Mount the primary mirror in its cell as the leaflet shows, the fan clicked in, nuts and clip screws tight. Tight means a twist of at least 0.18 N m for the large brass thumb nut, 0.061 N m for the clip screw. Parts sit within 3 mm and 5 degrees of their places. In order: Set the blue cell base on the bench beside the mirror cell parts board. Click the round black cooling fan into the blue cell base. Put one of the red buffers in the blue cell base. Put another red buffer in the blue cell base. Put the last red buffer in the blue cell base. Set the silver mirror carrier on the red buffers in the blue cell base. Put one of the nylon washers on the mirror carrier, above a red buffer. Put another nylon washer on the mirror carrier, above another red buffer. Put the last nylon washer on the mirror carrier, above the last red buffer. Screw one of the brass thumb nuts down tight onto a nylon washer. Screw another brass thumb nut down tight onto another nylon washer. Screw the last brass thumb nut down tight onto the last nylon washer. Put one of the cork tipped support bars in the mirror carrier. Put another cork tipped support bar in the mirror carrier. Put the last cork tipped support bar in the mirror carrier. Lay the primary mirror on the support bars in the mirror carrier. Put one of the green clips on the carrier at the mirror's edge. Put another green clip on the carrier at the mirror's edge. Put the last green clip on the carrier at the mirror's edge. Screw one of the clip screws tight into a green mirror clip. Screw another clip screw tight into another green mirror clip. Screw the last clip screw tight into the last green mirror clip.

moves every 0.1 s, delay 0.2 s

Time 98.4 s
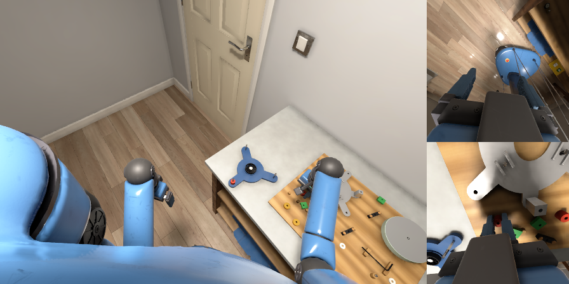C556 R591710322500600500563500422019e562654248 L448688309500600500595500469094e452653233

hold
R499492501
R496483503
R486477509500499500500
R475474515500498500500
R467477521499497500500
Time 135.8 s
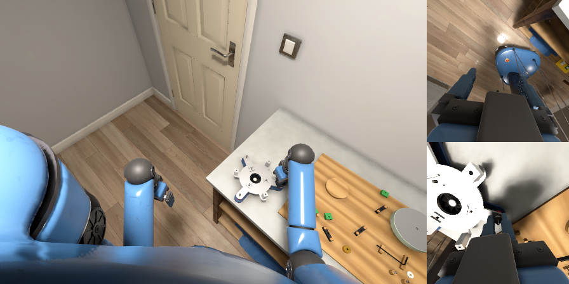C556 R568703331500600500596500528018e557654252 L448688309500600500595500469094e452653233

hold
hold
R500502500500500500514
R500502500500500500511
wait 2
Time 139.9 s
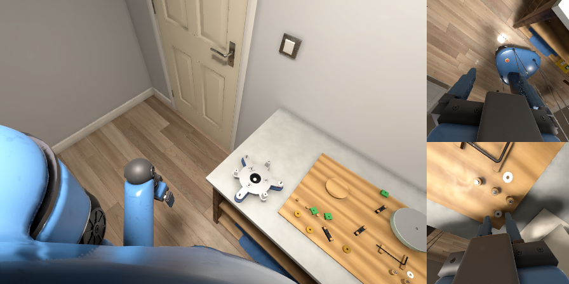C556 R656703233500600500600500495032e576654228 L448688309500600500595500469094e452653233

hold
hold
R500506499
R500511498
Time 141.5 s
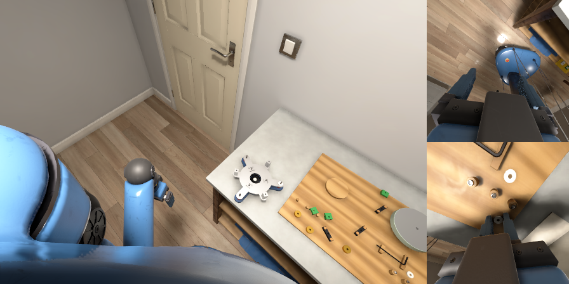C556 R656711232500600500600500494019e576655228 L448688309500600500595500469094e452653233

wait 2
R499491503
R495482509
R486477519
R476475529
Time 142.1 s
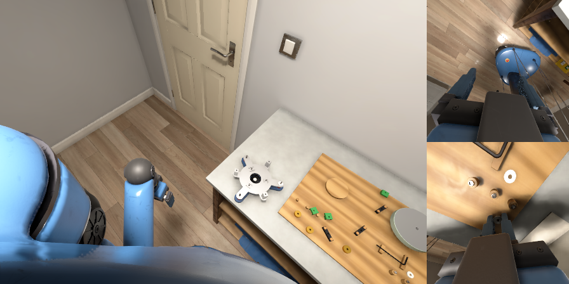C556 R655709233500600500600500494019e575655228 L448688309500600500595500469094e452653233

R469477534
R464481535
R461484535
R460487534501501501500
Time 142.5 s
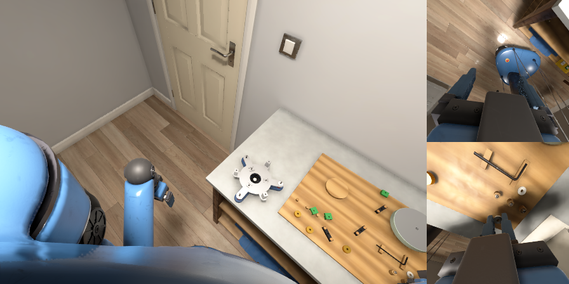C556 R644698246501600499600499494019e566656230 L448688309500600500595500469094e452653233

R459489533
R458491533501500500500
R457493533502500499500
R456494533502501499500
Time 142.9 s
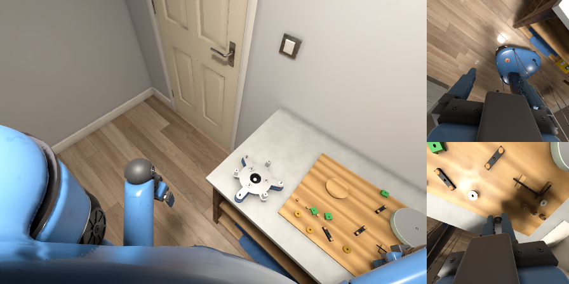C556 R629692259501600500600499493019e558657229 L448688309500600500595500469094e452653233

R455494532502501500500
R455495531502501500500
R455497531502501501500
R455498531502500501500
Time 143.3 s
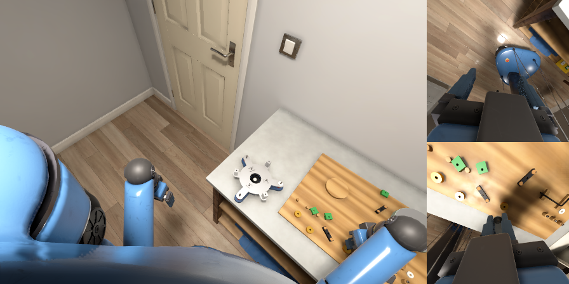C556 R607689275503600502600497492019e549657223 L448688309500600500595500469094e452653233

R454498531502500501500
R453499530502501502500
R453500529
R453501528501500502500
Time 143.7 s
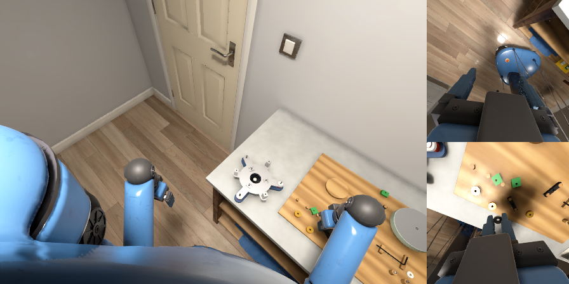C556 R590688287504600503600497492019e549657220 L448688309500600500595500469094e452653233

R453502528501500502500
R452503528500501502500
R451503527499501502500
R451504525498501502500
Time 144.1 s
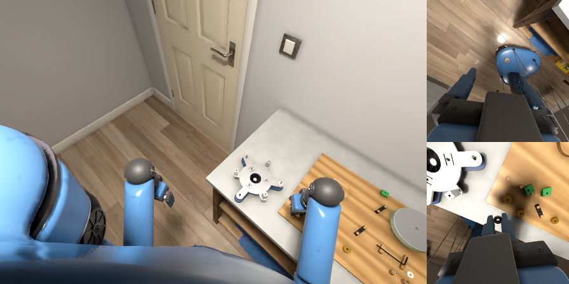C556 R566688301502600504600498491018e553657225 L448688309500600500595500469094e452653233

R451506524497501502500
R451507522497500501500
R451508520
R453510517
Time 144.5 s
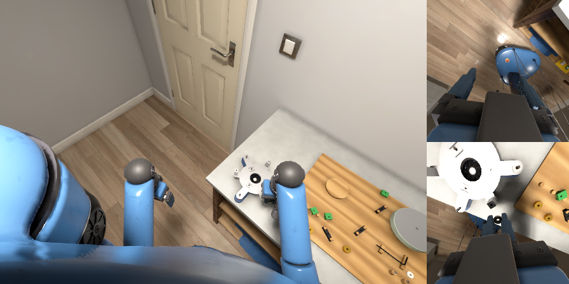C556 R545691311501600501599499489018e552657237 L448688309500600500595500469094e452653233

R462510511500501501500
R473509505
R486506502
hold
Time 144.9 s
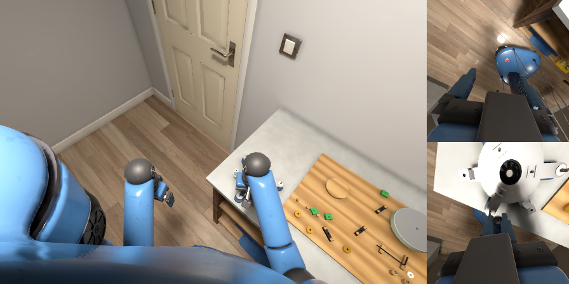C556 R527695317501600499599499489018e548656244 L448688309500600500595500469094e453653233

R500500500
hold
hold
hold
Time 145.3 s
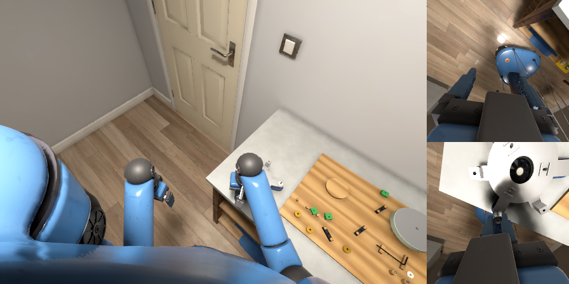C556 R525696318500600500599500489019e548656244 L448688309500600500595500469094e452653233

hold
R500503500
R500506500
R500506500
R500505500
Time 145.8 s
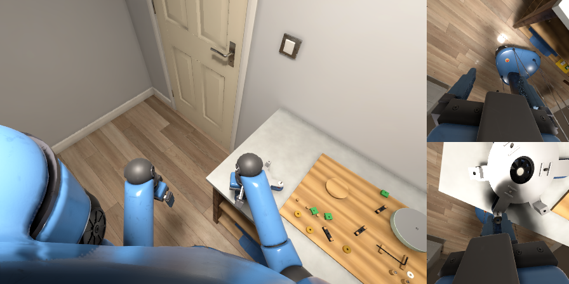C556 R525697318500600500599500489018e548656244 L448688309500600500595500469094e452653233

R500505500
R500505500
R500503500
hold
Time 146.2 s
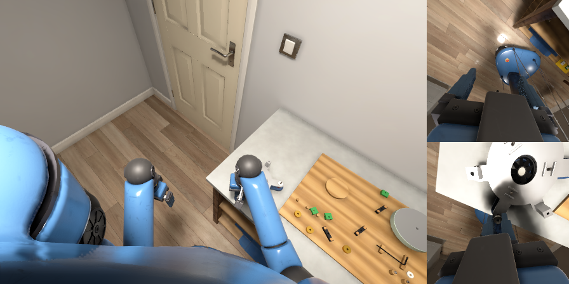C556 R525699318500600500599500489018e548656243 L448688309500600500595500469094e452653233

hold
R500505500
R500510500
R500509500
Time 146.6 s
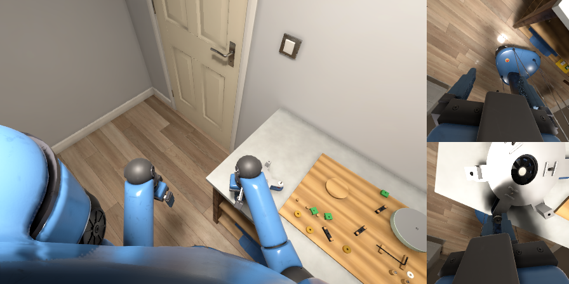C556 R525701318500600500599500489018e548656243 L448688309500600500595500469094e452653233

R500506500
R500503500
hold
hold
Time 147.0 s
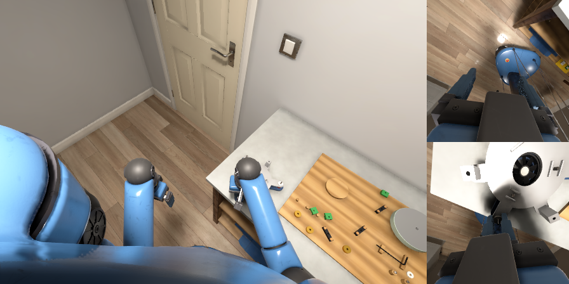C556 R525703318500600500599500489018e548656243 L448688309500600500595500469094e452653233

R500502500500500500514
R500502500500500500511
hold
hold
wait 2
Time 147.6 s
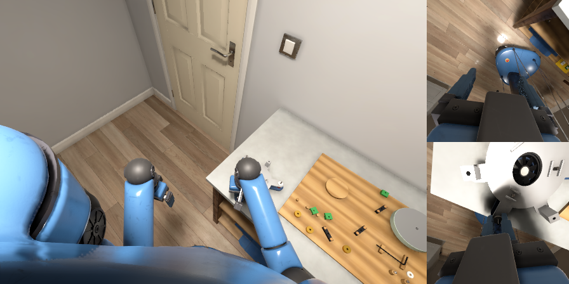C556 R525703318500600500599500489025e549656243 L448688309500600500595500469094e452653233

hold
hold
R500491500
R502481499
R511478495500499500500
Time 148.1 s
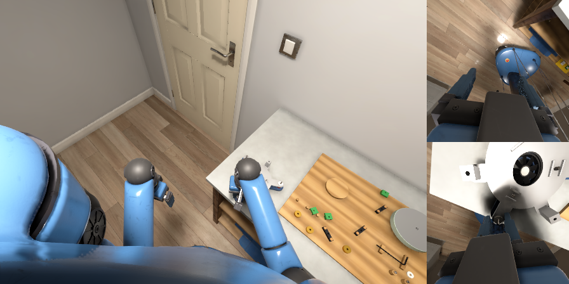C556 R525702318500600500599500489030e548656243 L448688309500600500595500469094e452653233

R522480489
R535485483500498500500
R545489479500496500503
R549492477501495500500
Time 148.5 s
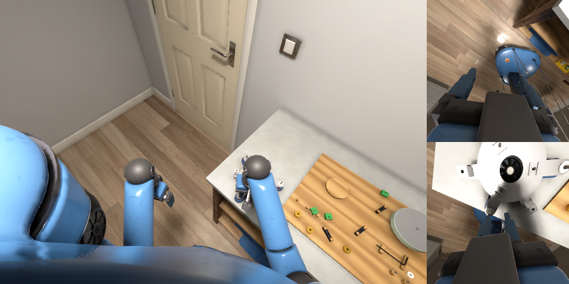C556 R534693313500600500600500491030e551657238 L448688309500600500595500469094e453653233

R550494477502494499500
R550496477501492499500
R550497477501491499500
R550497477501491498500
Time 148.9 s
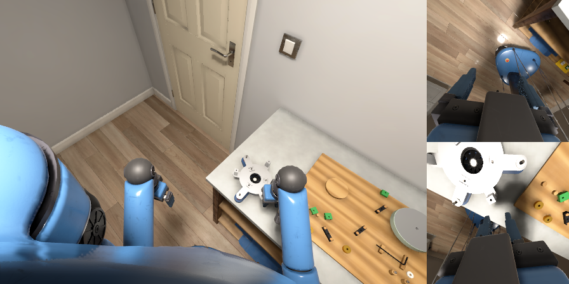C556 R556690304499600502600501501033e553657227 L448688309500600500595500469094e452653233

R550498477500491498500
R551499477499491498500
R551500476499492498500
R550500476499492498500
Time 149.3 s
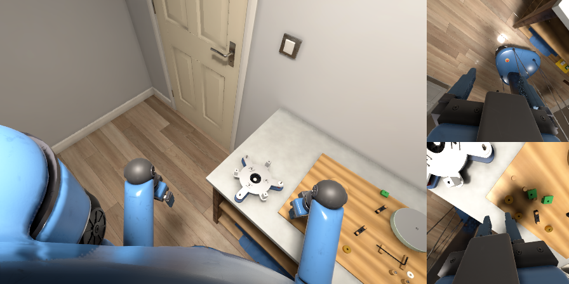C556 R575689295500600503599500513033e552657221 L448688309500600500595500469094e452653233

R551500477499491498500
R551501477499491498500
R551502476499491498500
R551503476498491498500
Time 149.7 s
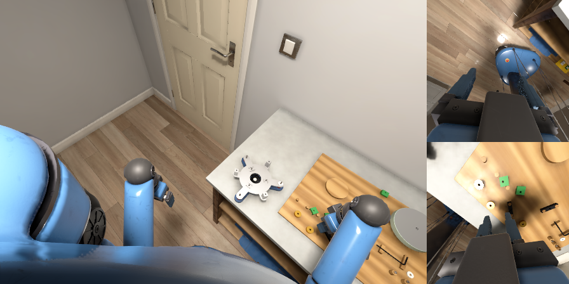C556 R600689283501600503596499527033e551657224 L448688309500600500595500469094e452653233

R551503476498491499500
R550504477498491500500
R550505477498491501500
R550505476498491500500
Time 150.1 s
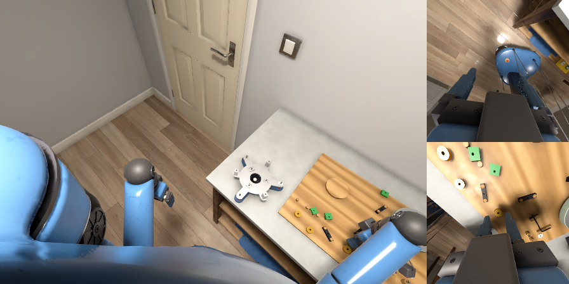C556 R619691274501600502592499539033e555657228 L448688309500600500595500469094e452653233

R551506476499491499500
R551508477500491499500
R550510477500492499500
R548512478499494499500
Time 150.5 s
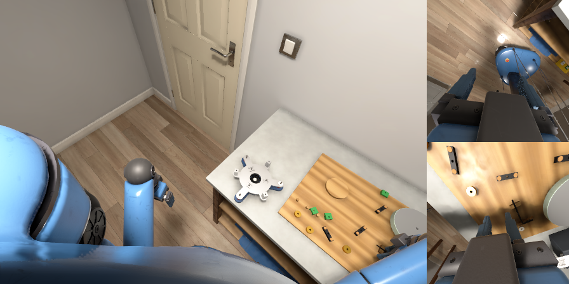C556 R641693263499600500586500551033e568656233 L448688309500600500595500469094e452653233

R545514480499495499500
R536514484500496499500
R524512489
R513507494500499499500
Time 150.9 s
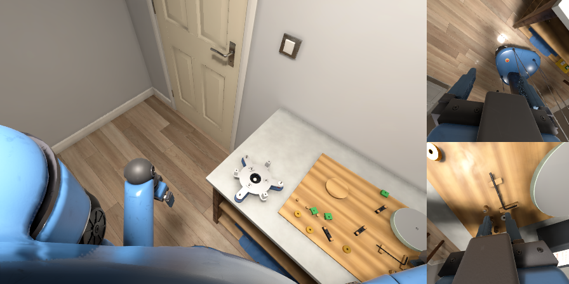C556 R661699254499600500581500559033e583652235 L448688309500600500595500469094e452653233

R504502498
hold
hold
hold
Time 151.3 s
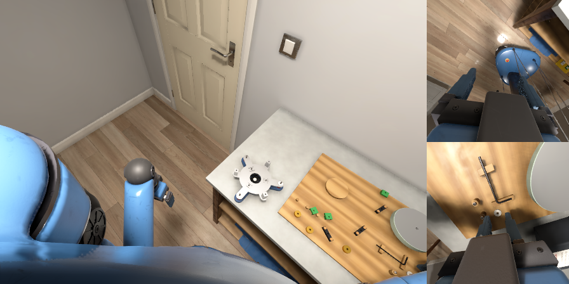C556 R665702252500600500580500560033e588650235 L448688309500600500595500469094e452653233

hold
hold
R500505499500512500497
R500511498500522500500
R500517498500516500500
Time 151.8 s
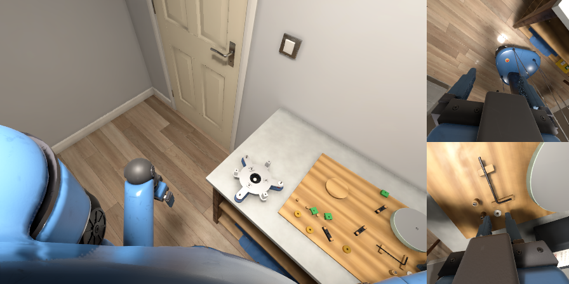C556 R665703252500600500584500554033e587650235 L448688309500600500595500469094e452653233

R500519499
R500514500
R501508500500500500471
R500503500
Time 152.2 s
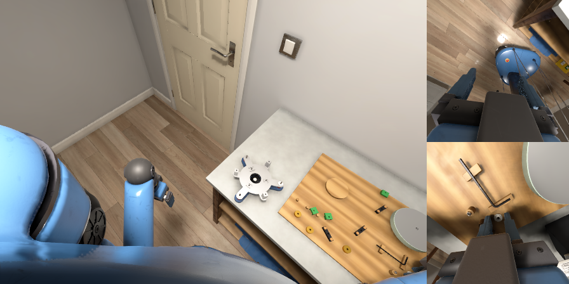C556 R665710251500600500591500541030e587650234 L448688309500600500595500469094e452653233

hold
hold
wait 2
R500491500
R498481502
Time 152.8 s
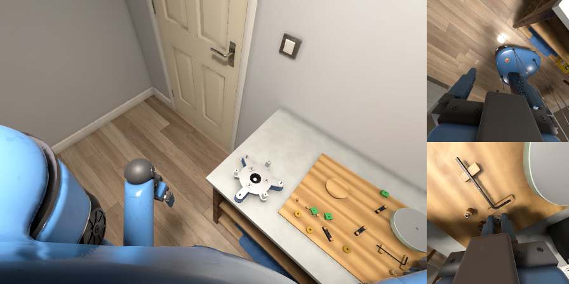C556 R665710251500600500591500541019e587650234 L448688309500600500595500469094e452653233

R488476510
R477477519
R467480527
R461484533
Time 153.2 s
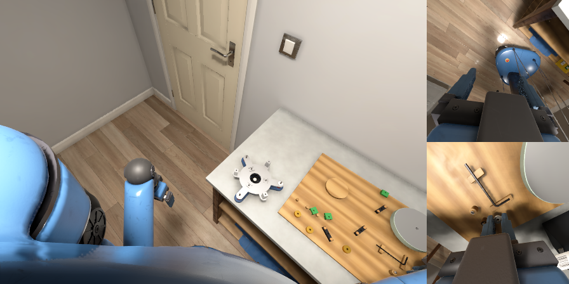C556 R662702255500600500591500541019e583652235 L448688309500600500595500469094e452653233

R459487535
R459489535500499501500
R459491535
R458493535
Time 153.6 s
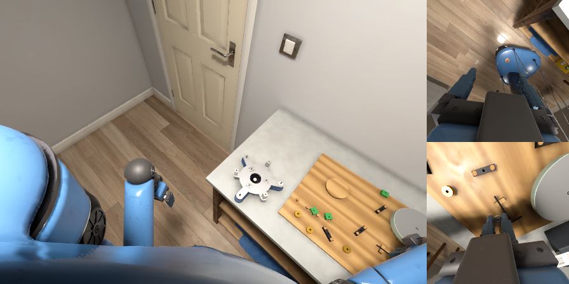C556 R645695269501600500591500541019e573655236 L448688309500600500595500469094e452653233

R458494536
R458495536
R457496536
R458496536
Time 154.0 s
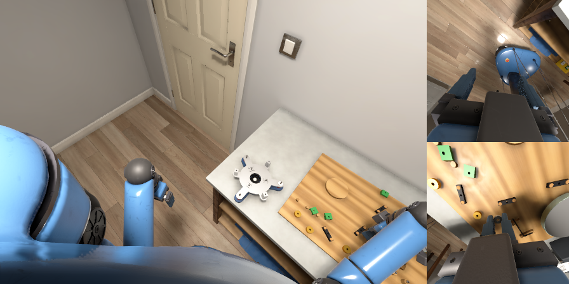C556 R627692284500600499591500542019e566656237 L448688309500600500595500469094e452653233

R458497536
R458498536
R458498536
R457498536
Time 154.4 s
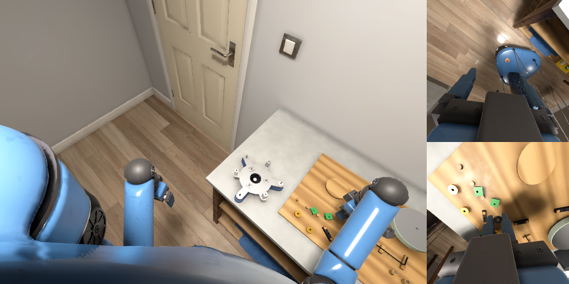C556 R611691298500600499591500542019e563656239 L448688309500600500595500469094e452653233

R457499536501499500500
R457500536
R458500537500500501500
R458500537500500501500
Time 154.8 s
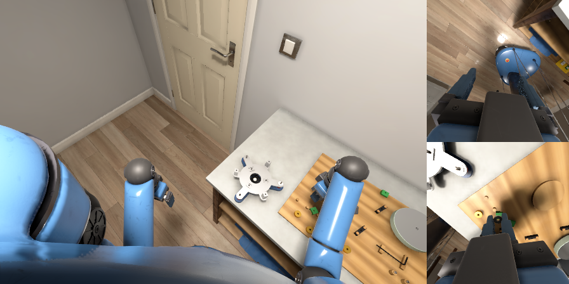C556 R592690314501600500591499542019e561655244 L448688309500600500595500469094e452653233

R458501537
R458501537
R457502536
R457502536
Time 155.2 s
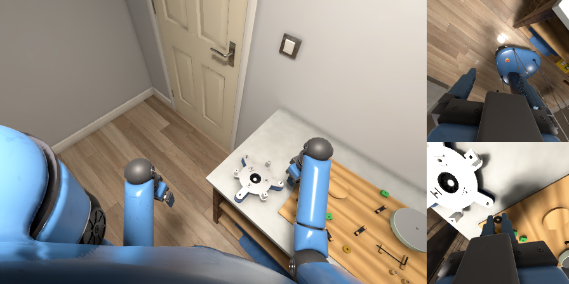C556 R573690329501600499590500543019e559653254 L448688309500600500595500469094e452653233

R458503536
R458504537501499501500
R459506536
R461506533
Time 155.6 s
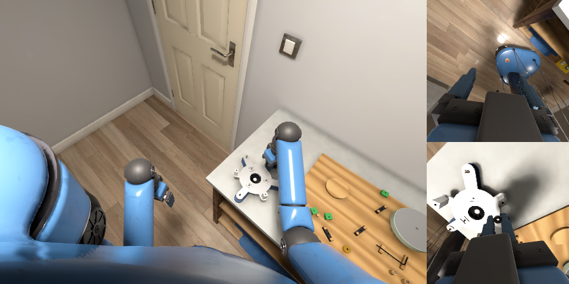C556 R555692345501600499590500543019e554648267 L448688309500600500595500469094e452653233

R469506526
R478506519
R489503510
hold
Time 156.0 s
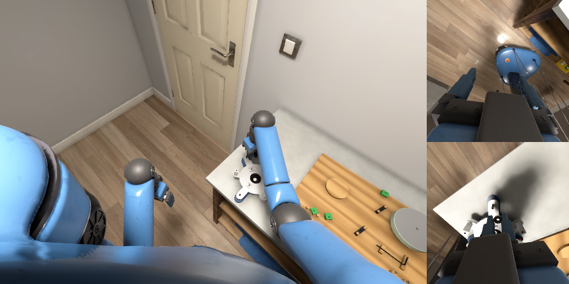C556 R538695360500600499590500544019e547639281 L448688309500600500595500469094e453653233

R500500500
hold
hold
hold
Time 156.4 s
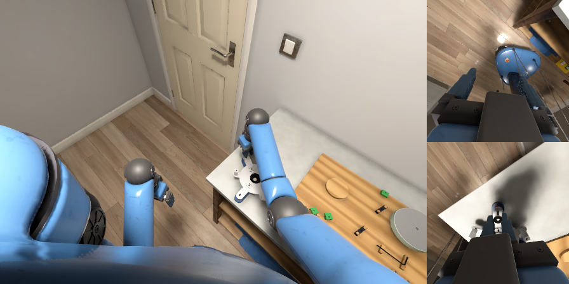C556 R535695362500600500590500543019e546638282 L448688309500600500595500469094e452653233

hold
R500505500
R501510500
R501510500
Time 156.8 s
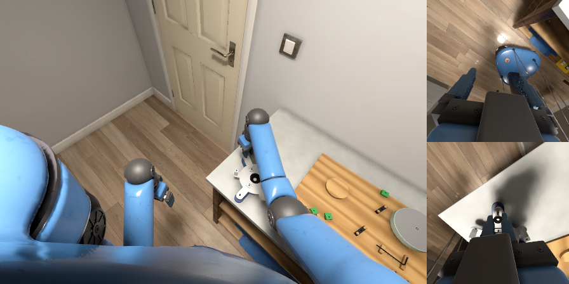C556 R536696362500600500590500543019e546638282 L448688309500600500595500469094e452653233

R500506500
R500503500
hold
hold
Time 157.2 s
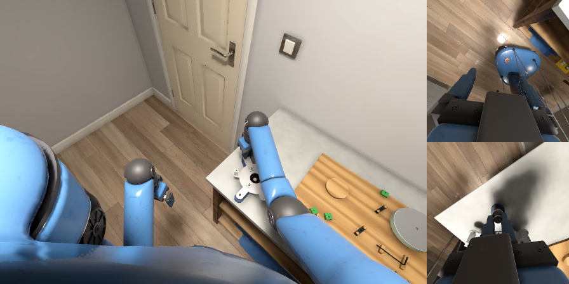C556 R536699362500600500590500543019e546638283 L448688309500600500595500469094e452653233

hold
R500505500
R500510500
R500510500
R500506500
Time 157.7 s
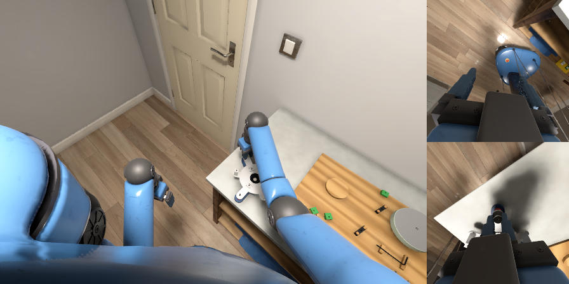C556 R536701362500600500590500543019e546638283 L448688309500600500595500469094e452653233

R500503500
hold
hold
hold
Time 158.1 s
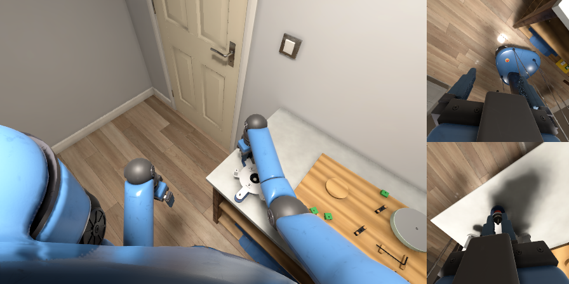C556 R536703362500600500590500543019e546638283 L448688310500600500595500469094e452653233

R500502500500500500514
R500502500500500500511
hold
R500501500
hold
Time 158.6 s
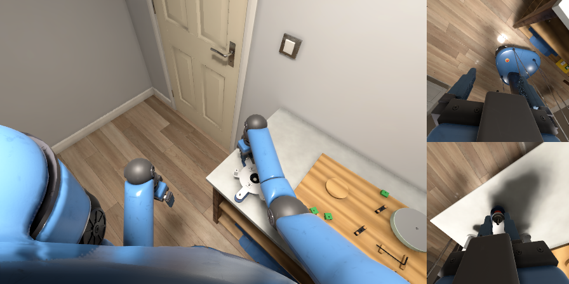C556 R536703362500600500590500543033e546638283 L448688309500600500595500469094e452653233

hold
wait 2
R500490500
R501481498
R507480490
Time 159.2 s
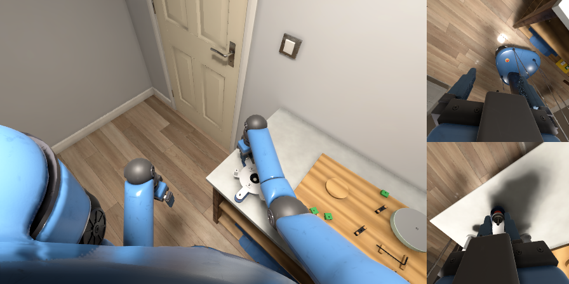C556 R536702362500600500590500543030e546638282 L448688309500600500595500469094e452653233

R514483480499498500500
R521488469499494500500
R528493461500491500508
R531496456500488499500
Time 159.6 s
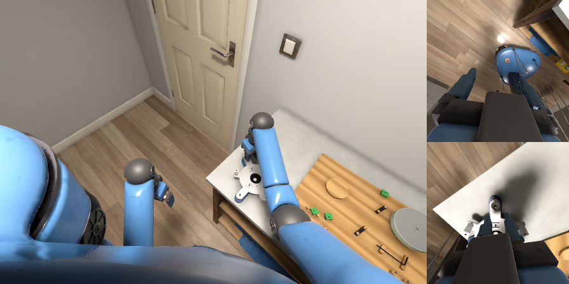C556 R541694353500600500588500547030e549644274 L448688309500600500595500469094e453653233

R531498456500485499500
R531499456499484500500
R531500456499485500500
R530502456499485500500
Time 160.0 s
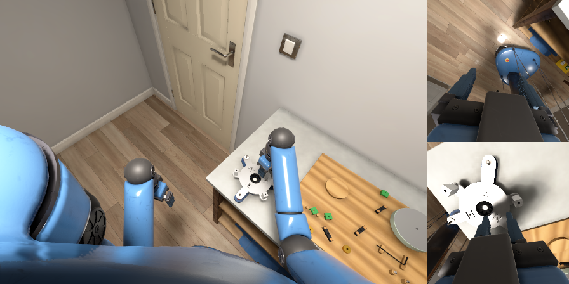C556 R553693337500600501578499562038e553651261 L448688309500600500595500469094e452653233

R531503456499484499500
R531504456500484499500
R531506457500485500500
R531508457499485500500
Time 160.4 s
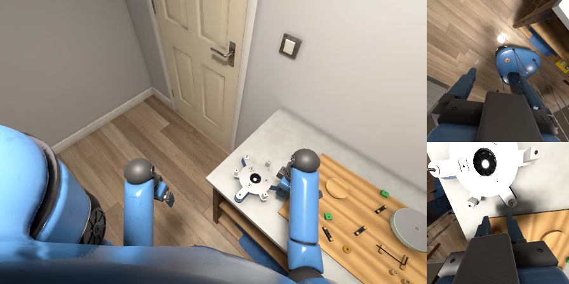C556 R568694315500600501559500581038e555656239 L448688309500600500595500469094e452653233

R530510457499485499500
R529513459500485499500
R527515462500487499500
R520515471499491499500
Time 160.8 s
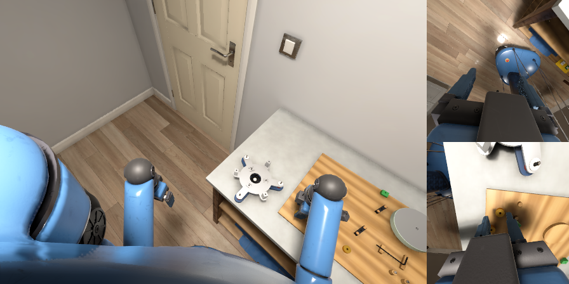C556 R581698297500600501540500592038e552657224 L448688309500600500595500469094e452653233

R513514481499494499500
R507509491
hold
hold
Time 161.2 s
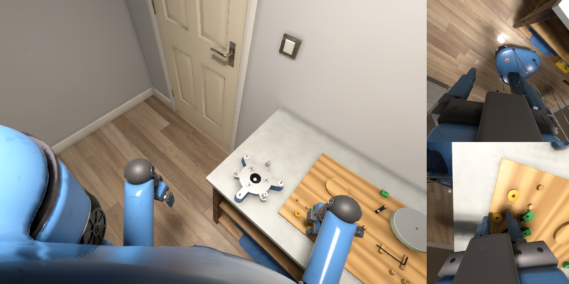C556 R588703288500600500530500595038e549657219 L448688309500600500595500469094e452653233

R500500500
hold
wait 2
R500501500500487500500
R501503499500474500500
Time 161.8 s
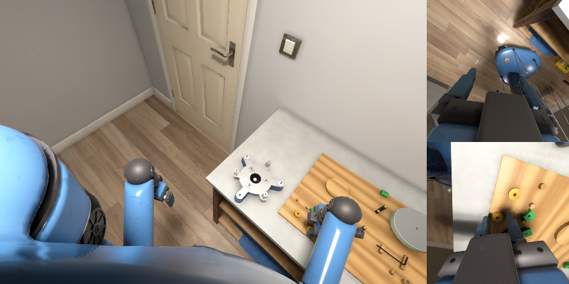C556 R588704288501600500530500595038e549657219 L448688309500600500595500469094e452653233

R501503499500470500500
R501503499500470500500
R501503499500470500500
R501503498500470500500
